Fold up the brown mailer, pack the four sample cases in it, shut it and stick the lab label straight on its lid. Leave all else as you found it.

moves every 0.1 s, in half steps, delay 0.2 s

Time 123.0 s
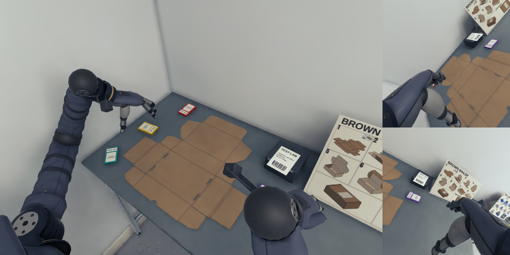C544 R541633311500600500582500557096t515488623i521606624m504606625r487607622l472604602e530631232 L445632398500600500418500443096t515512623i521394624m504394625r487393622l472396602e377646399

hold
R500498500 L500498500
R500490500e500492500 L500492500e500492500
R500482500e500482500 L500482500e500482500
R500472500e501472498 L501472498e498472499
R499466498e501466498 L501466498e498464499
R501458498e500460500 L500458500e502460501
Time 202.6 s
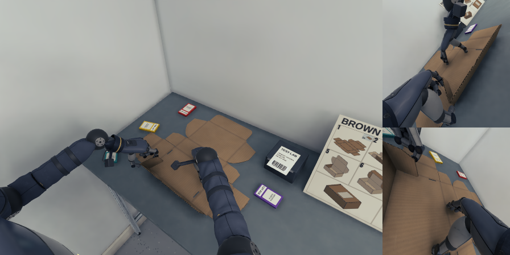C544 R491698397500600503480497598096t516490622i521606624m504606625r487607622l472604602e515642296 L440688399514599506408515463031t516485610i516422610m507456574r490460566l478461559e354648336

L516504486500486500500i501511499
L516506486500486500500i501512500
L516506486501486498500t500499499i501505499
L516508488501486498500t501488496i501506496m500500498r500500498l500500499
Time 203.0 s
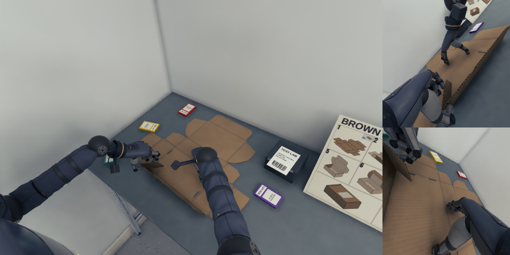C544 R491698397500600503480497598096t516490622i521606624m504606625r487607622l472604602e515642296 L443688395514599508413516454026t515487611i517435608m507456574r490460566l478461559e355652331

L515510490500486500500t502479493i503511492m500500497r500500497l501500497
L517512490500488500500t502480494i503512492m500500497r500500497
L516512494501488498500t501491498i501506497m500500497r500500497l501499497
L511510499t501494498i500506502m500500497r500500497
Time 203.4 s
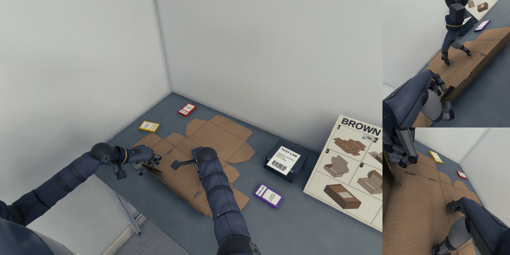C544 R491698397500600503480497598096t516490622i521606624m504606625r487607622l472604602e515642296 L446689392514599510418517445005t516471605i520445601m507456572r490460563l479461557e359655325

Lt501492496i500507501m500500497r500500497l500500498
L504508501t502489494i501509498m500500497r500500497l500500498
Lt502489493i502513493m500500497l500500498
Li503514492m500500497r500499498l500499498
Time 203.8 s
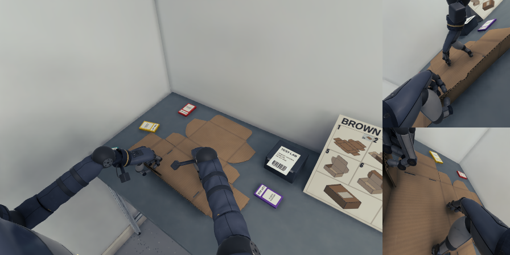C544 R491698397500600503480497598096t516490622i521606624m504607625r487607622l472604602e515642296 L447689392515598511421519442003t516468607i519444605m507456568r490460560l479460554e360656323

L506508502497498503500t501493495i501510495l500500499
L508502508495488505500t500498499i500503499m500500501r500500501l500500501
L510492517492478506500t500501500i500499500m500500502
R501540488 L507478527490472506500t500504501i500498500
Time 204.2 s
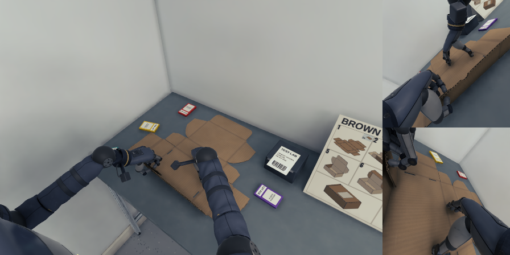C544 R491698397500600503480497598096t516490622i521606624m504606625r487607622l472604602e515642296 L447689392514599510423517439002t516467607i519444606m507456565r490459558l478460553e362657323

L503466534490470506500t500505500i500496499
R499540489 L497460541490470506500t499505499i499494500m500500501
L497460549490470506500t500505500i499492501m500500504r500500502l501501502
L504466571490470508500t501502499i499494502m500500505r500500504l500501504
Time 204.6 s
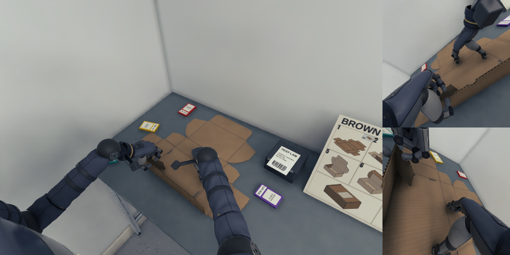C544 R491698397500600503480497598096t516490622i521606624m504607625r487607622l472604602e515642296 L448682397509599505437510423010t516473607i519440605m507456567r490460559l478460554e372659325

L509474591488470507500t501499499m500500505r500500504l500501504
L512480609488470505500t501498499i500498501r499499503l500500503
Rm503494502 L517490614490470506500r500500502e560454586
L523506618492470506500m500500501r500500502l500500501e555444589
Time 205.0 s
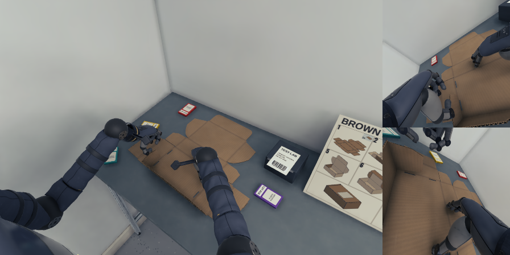C544 R491698397500600503480497598096t516490622i521606624m504606625r487607622l472604602e515642296 L449676414504600499456501410014t517474606i518434607m507456573r490460564l478461558e385654338

L525522614492470506500e552436586
L527542602490472506500i499500500e547430579
L521558592492470506500e550428567
L503582565492470506500e553446541
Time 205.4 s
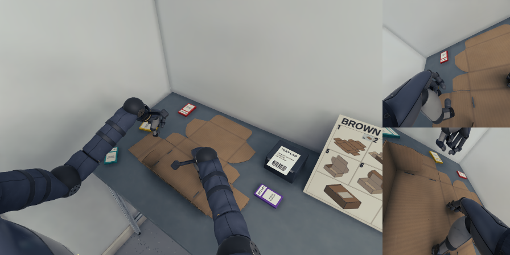C544 R491698397500600503480497598096t516490622i521606624m504606625r487607622l472604602e515642296 L454679437501600492476492403014t517474606i518433608m507456574r490460566l478461559e396641356

L490598537493470504500
L492576514495480503500
L496534507
Rm502495503
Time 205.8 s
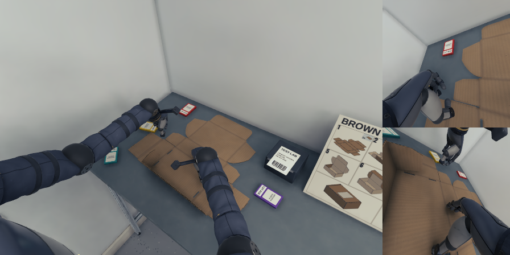C544 R491698397500600503480497598096t516490622i521606624m504606625r487607622l472604602e515642296 L453695445500599485496485401014t517474606i517433608m507456574r490460566l478461559e407631363

R499540487t502502501 L501508502
hold
hold
hold
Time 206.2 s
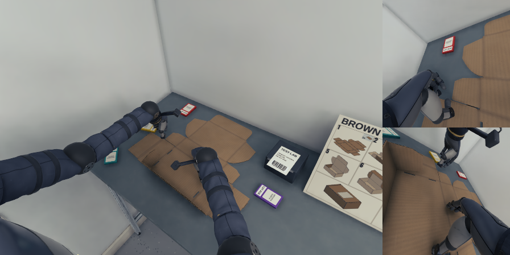C544 R491698397500600503480497598096t516490622i521606624m504606626r487607622l472604602e515642296 L453695445500599486496486401014t517474606i517433608m507456574r490460566l478461559e407632362

Rm502495501
hold
hold
Rm502496501
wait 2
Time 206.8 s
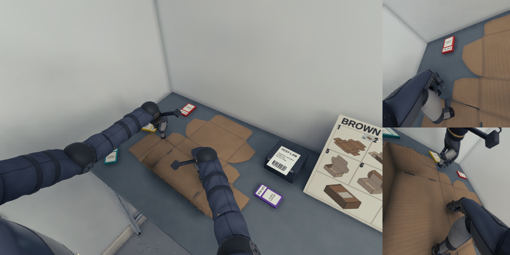C544 R491698397500600503480497598096t516490622i521606624m504606625r487607622l472604602e515642296 L453695445500599486496486401014t517474606i517433608m507456574r490460566l478461559e407632362

hold
L501518502
L502532501
Rm502496502 L502538499
L504536499
L507528496
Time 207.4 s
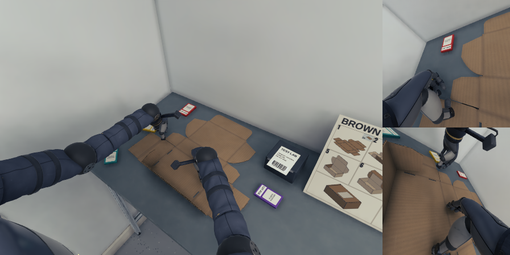C544 R491698397500600503480498598096t516490622i521606624m504606625r487607622l472604602e515642296 L453699445499599486496486401014t517474606i517433608m507456574r490460566l478461559e408631362

L512520495
L510516492
L513516491
Rt503501500 L513516489i500499502
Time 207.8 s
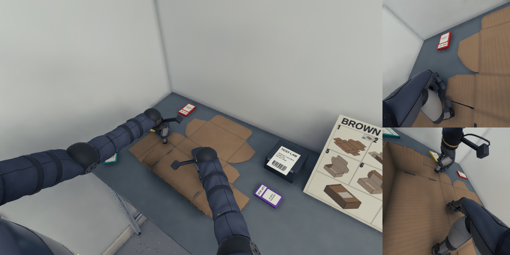C544 R491698397500600503480498598096t516491623i521606624m504607625r487607622l472604602e514642296 L454702444500599487496487401013t517474606i517434606m507456574r490460566l478461559e410631362

Rm503495502 L516516488i500500502
hold
L514516493i500503501
L512512493
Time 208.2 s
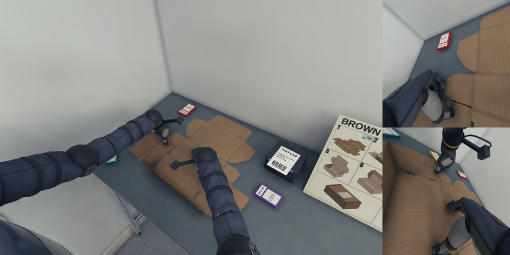C544 R491698397501600503480497598096t515490622i521606624m503607625r487607622l472604602e515642296 L455702443500599488497488401015t517474606i517430607m507456574r490460566l478461559e409632361

L512508495i500504501
Rm504495502 L511504497493502496500i501505500
L511500497491502494500i501506500
L511500499489502489500i501507499
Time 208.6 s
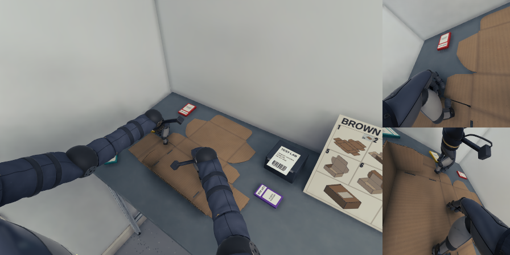C544 R491698397501600503480497598096t516490622i521606624m504606625r487607622l472604602e515642296 L455702442500599487497487401016t517474606i517429609m507456574r490460566l478461559e409633361

L510500501485502486500i502508498
L510500501485504486500i502509497
L511498499486504484500i502510496
L511496499484502483500
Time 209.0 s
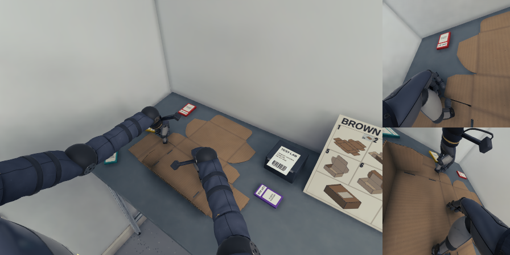C544 R491698397500600503480497598096t516490622i521606624m504606625r487607622l472604602e515642296 L455701442508598479496480402016t517474606i516429610m507456574r490460566l478461559e408631363

Rm503496502 L511494497482502483500i502511495
L512492495487502486500i502511495
L515488491492502492500
L520480487495502497500i502510496
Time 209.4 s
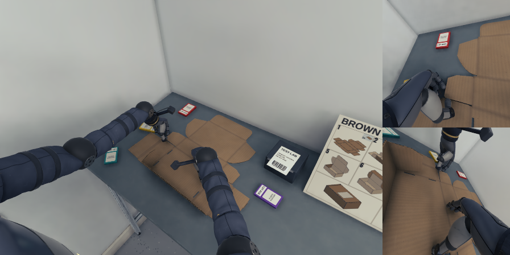C544 R491698397500600503480497598096t516489622i521606624m504606625r487607622l472604602e515642295 L455699443519593470492471405015t517474606i517431609m507456574r490460566l478461559e407628365

L524472479i502510497
L532470471
L538472467498502501500i501505500
L543478462504502509500i500501502
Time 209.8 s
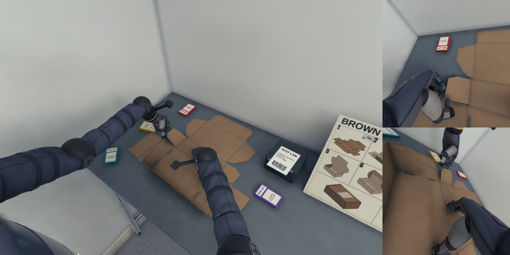C544 R491698397500600503480497598096t516490622i521606624m504606625r487607622l472604602e515642296 L457691441521593469492470405011t517473606i518438604m507456574r490460566l478461559e406631363

L546486460511502520500i499498504
R499540489 L545498462518500525500i499496505
L543510464520500526500i498494505
Rm502496501 L543522464517500521500i498493505
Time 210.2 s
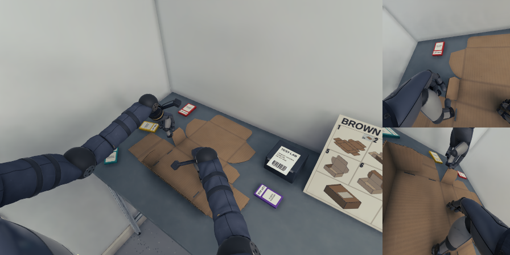C544 R491698397500600503480497598096t516490622i521606624m504607626r487607622l472604602e515642296 L466685433513596475493475403010t517473606i519441604m507456574r490460566l478461559e409636358

L542532466510500515500i498493503
L543538470506500508500i499496501
L539546471i499497500
L531554475e517500492
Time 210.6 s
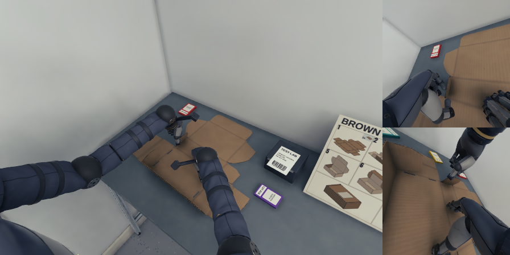C544 R491698397500600503480497598096t516490622i521606624m504606625r487607622l472604602e515642296 L474689426500599486496486401014t517473606i517433609m507456574r490460566l478461559e414638353

L525554484e508494502
R499540489 L514536495e503494505
Rm502496502 Li500501499e501498502
hold
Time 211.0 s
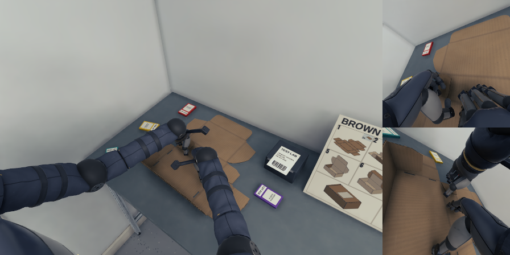C544 R491698397500600503480497598096t516490622i521606624m504606625r487607622l472604602e515642296 L480699420499599487496487401015t517473606i517431609m507456574r490460566l478461559e417638352

R501540488 L501508502
Li500501500
hold
Li500501500
Li500501500
hold
Li500501500
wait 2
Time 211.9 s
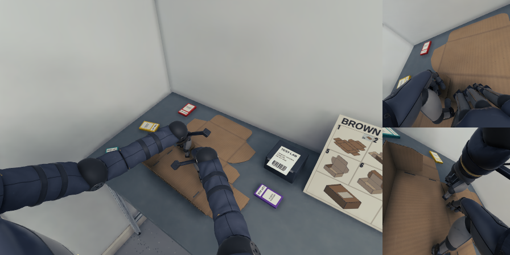C544 R491698397500600503480497598096t516490622i521606624m504607625r487607622l472604602e515642296 L480699420500599487496487401014t517473606i517433607m507456574r490460566l478461559e417638352

hold
Li500501501
Rm502495502 L498496508
L484470521
L468448535
R499540489 L454448548i500499500
L450454555
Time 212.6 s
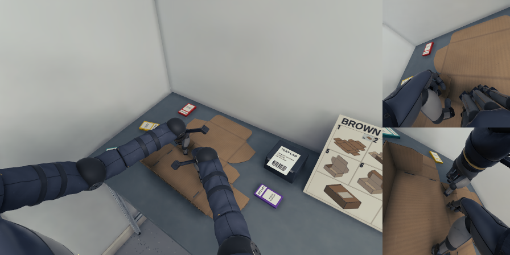C544 R491698397500600503480497598096t517490622i521606624m504607625r487607622l472604602e515642296 L477693423500599487496487401013t517473606i517434608m507456574r490460566l478461559e413638354

L458442557
L458434555
L438458548
L413490541
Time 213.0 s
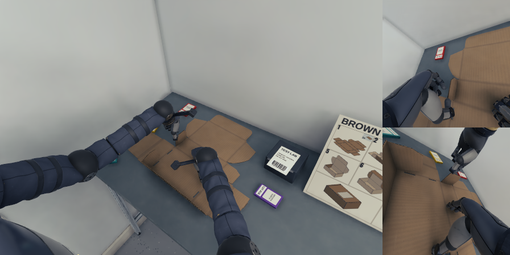C544 R491698397500600503480497598096t516490622i521606624m504606625r487607622l472604602e515642296 L467680434500599487496487401014t517473606i517433608m507456574r490460566l478461559e408634360

L401508538
L400516533
L403528524
L406540512
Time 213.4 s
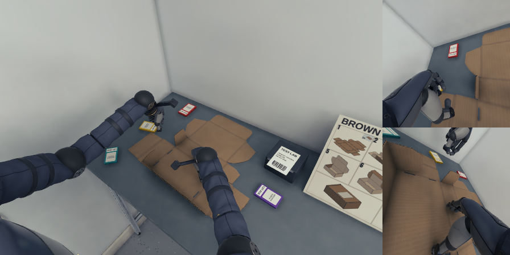C544 R491698397500600503480497598096t516490622i521606624m504606625r487607622l472604602e515642296 L447679441500599487496487401014t517473606i517433608m507456574r490460566l478461559e395636362

L409552501e427520480
L413560493
L414564488
R501540488 L428556489
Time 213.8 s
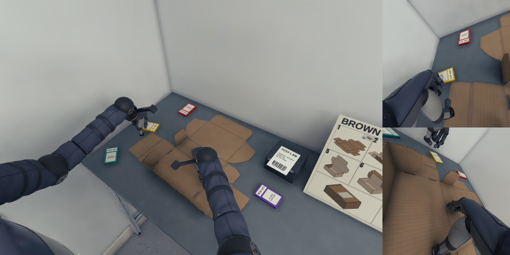C544 R491698397500600503480497598096t516490622i521606624m504606625r487607622l472604602e515642296 L427688441500599487496487401014t517473606i517433608m507456574r490460566l478461559e380640358

R499540489 L458536495
R501540488 L489514501
hold
hold
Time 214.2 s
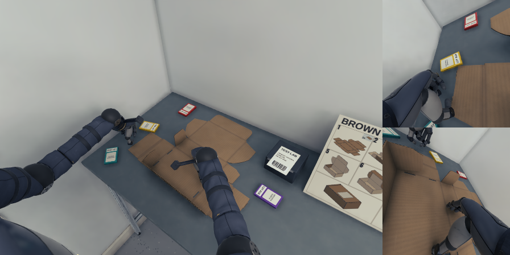C544 R491698397500600503480497598096t516490622i521606624m504606625r487607622l472604602e515642296 L417696439500599487496487401014t517473606i517433608m507456574r490460566l478461559e372643354

R499540489m502495502 L501504504
R501540488 L501504504
hold
L499506504
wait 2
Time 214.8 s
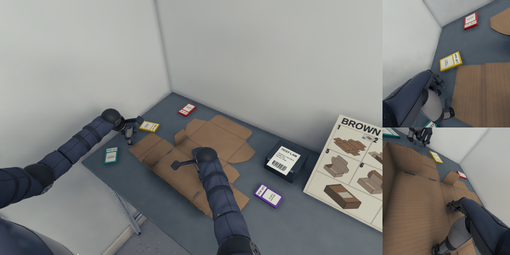C544 R491698397500600503480497598096t516490622i521606624m504607625r487607622l472604602e515642296 L417696439500599487496487401014t517473606i517433608m507456574r490460566l478461559e372643353

hold
L503504505
hold
hold
Rm501495502
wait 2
Rt502502500 L503518503
L504532499
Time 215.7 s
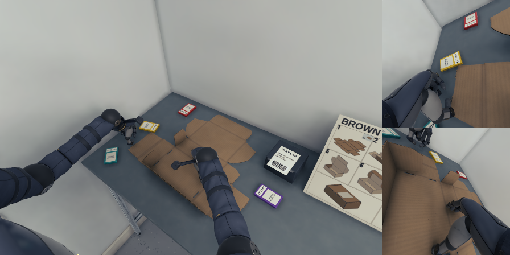C544 R491698397500600503480497598096t516490622i521606624m504607625r487607622l472604602e515642296 L417696439500599487496487401014t517473606i517433608m507456574r490460566l478461559e372643353

L505538497
R501540490 L505536497
L507528496
Rm502494502 L512520493
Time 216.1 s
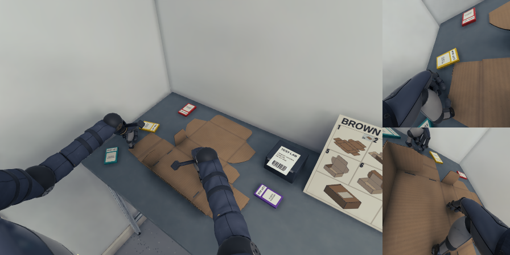C544 R491698397500600503480497598096t516490622i521606624m504607625r487607622l472604602e515642296 L417702437500599487496487401014t517473606i517433608m507456574r490460566l478461559e374644352

L515520490
Rt502501501 L515518490
L515518491
L517518490i500500502
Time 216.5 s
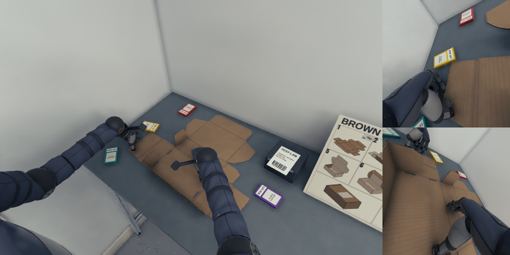C544 R491698397500600503480497598096t516490622i521606624m504607625r487607622l472604602e514642296 L419702436500599488497488401014t517473606i517433607m507456574r490460566l478461559e374645351

hold
L515516491
L514514493
Rm503495501 L514510495494504500500i500503501
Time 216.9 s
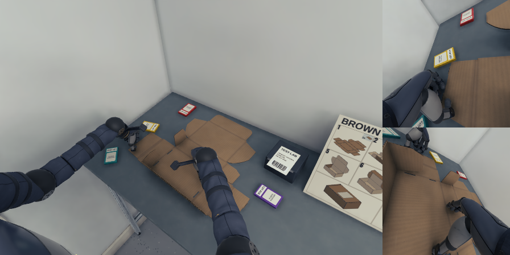C544 R491698397501600503480497598096t515490622i521606624m503606625r487607622l472604602e514642296 L419702435500599489498489401015t517473606i517430608m507456574r490460566l478461559e374646350

Rt503502500 L513504497491504495500
L513502499488502491500i501505500
L511502499485502488500
Rm503496502 L510500501482504483500i501506499
